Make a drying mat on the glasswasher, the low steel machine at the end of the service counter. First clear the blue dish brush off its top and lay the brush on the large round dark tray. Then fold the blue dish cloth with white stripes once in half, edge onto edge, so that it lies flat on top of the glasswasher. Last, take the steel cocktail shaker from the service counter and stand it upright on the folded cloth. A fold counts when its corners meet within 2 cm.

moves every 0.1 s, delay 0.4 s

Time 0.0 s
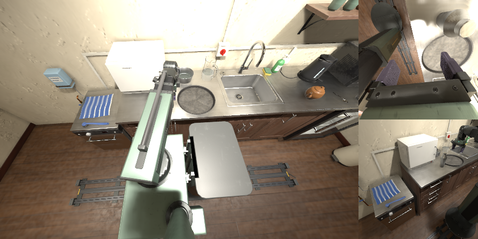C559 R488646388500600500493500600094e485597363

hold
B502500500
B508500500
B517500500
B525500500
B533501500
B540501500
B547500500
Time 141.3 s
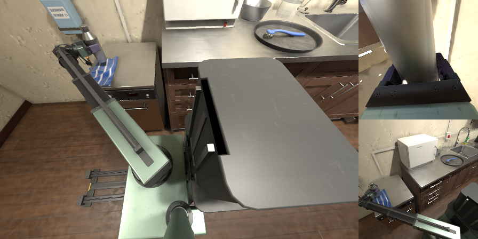C559 R368598449578501563437500578073e348597401

hold
hold
R500501500
R500502500
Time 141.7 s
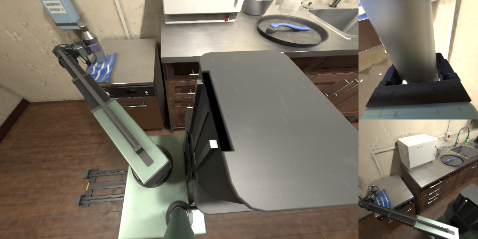C559 R368597449578500563437500578073e348597401

R500503500
R500504499
R500503499
R500503500
hold
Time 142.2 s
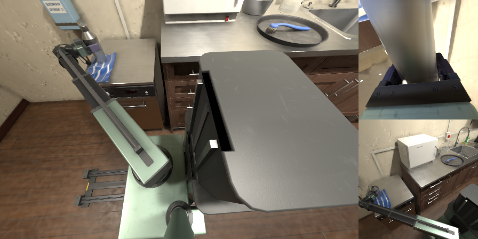C559 R368597449578500563437500578073e348597401

R500500500
hold
hold
hold
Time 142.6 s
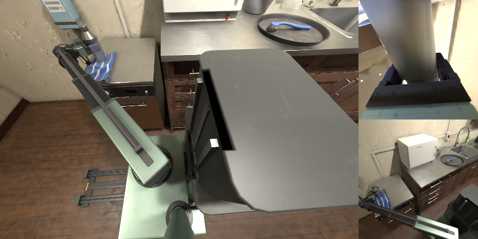C559 R368597449578500563437499578073e348597401

hold
R500500500500500500500
hold
hold
hold
hold
R500501500500500500521
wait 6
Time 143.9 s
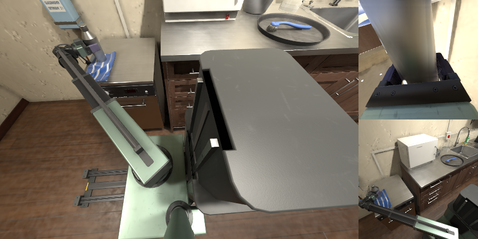C559 R368597449578500563437499578074e348597401

hold
hold
hold
hold
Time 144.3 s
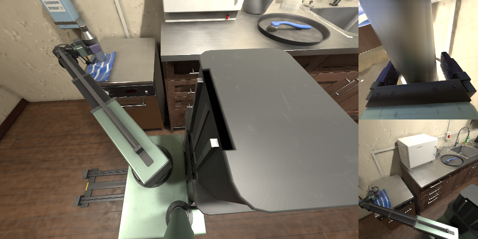C559 R368597449578500563437499578094e348597401

R492500494
R483501487499500500500
R476501481
R473500478
R472500478
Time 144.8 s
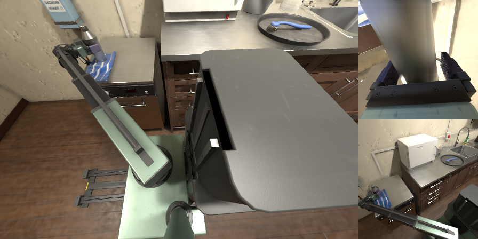C559 R368597449578500563437499578094e348597401

R473500479
R477500482
R483500486
R491500492
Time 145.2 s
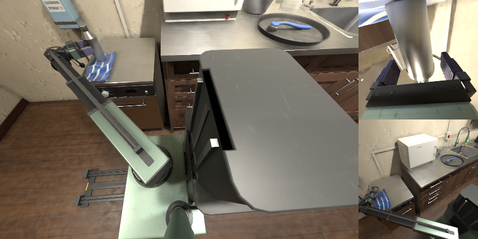C559 R359597442578500563437500578094e340597394

hold
R500500500
hold
hold
